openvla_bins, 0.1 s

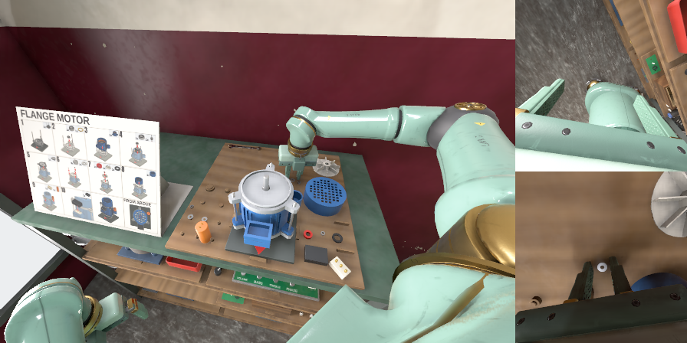R 121 13 639, 0 64 77, 100 1 -2, 27. L -333 376 439, 0 74 68, 83 -38 41, 110. Base. Head -34 43. Camera 1322, 0 -74 -68

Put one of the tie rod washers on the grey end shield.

128 129 129 128 128 128 60 128 128 128 128 128 128 255 128 128 128 128 128
